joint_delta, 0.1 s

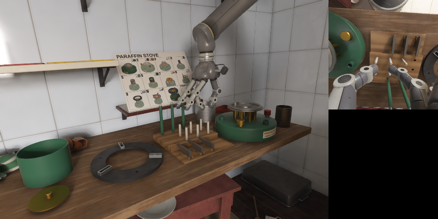R joints -1 41 29 86 -41 70 -95, 637 213 173, 0 -1 -100, -36 93 0, 23, tips 0 -24 176, 30 124 157, 0 22 178, -30 124 157. Torso joints 805. Base. Camera -77 487 355, 96 -12 -25, -14 -99 -6

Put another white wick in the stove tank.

R461515499494497491542500t500500500i500500500m500500500r500500500 B500500500
